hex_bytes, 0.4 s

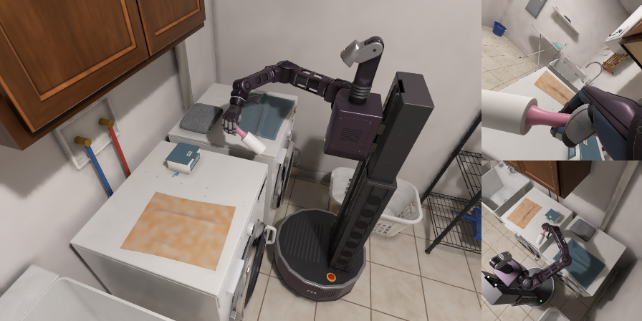R -33 671 906, -8 97 -24, -35 -26 -90, 0, tips 13 24 103, 17 36 103, 4 33 103, -10 38 101, -23 43 91. Camera 1672, 0 67 74, 100 0 0

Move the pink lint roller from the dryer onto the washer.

775A5EA7A800800800FFF800800800800800800800800800800800800800800800
